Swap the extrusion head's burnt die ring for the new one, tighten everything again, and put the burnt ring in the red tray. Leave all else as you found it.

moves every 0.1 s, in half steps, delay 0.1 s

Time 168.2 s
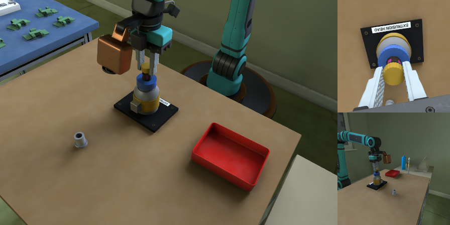C546 R490607391500600501590500456028

R500498500500362500500
R500498500500360500500
R502498499500360500500
R502498499500360500500
R502498499500360500500
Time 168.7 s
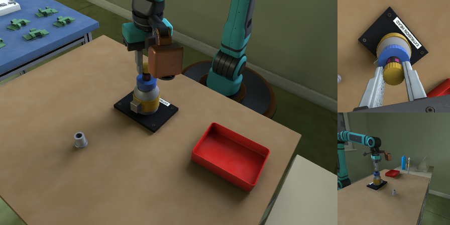C546 R490607391499600500587500549028

R502498499499360498500
R502498499500360500500
R502498499500362500500
R502498499500362500500
R502498499500362500500
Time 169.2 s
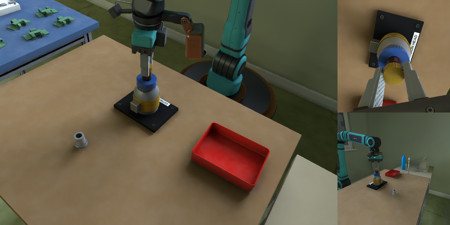C546 R490607391500600500498500600028

R500498500500360500500
R500498500500386500500
R500498500500430500500
hold
R502498499500490500500
